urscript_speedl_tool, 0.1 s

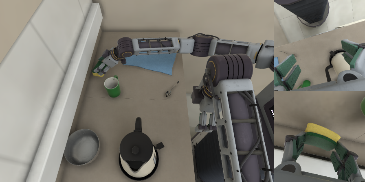R -244 712 623, -70 70 13, -19 0 -98, 77. L 190 533 238, 0 100 0, -7 0 -100, 112. Camera 810, -4 85 53, 100 5 0

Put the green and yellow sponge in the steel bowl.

speedl(in_tool([-0.010, -0.007, -0.088, 0.00, 0.00, 0.00]), a=5) # right
rq_move(81) # right
speedl(in_tool([0.000, 0.000, 0.000, 0.00, 0.00, 0.00]), a=5) # left
rq_move(0) # left
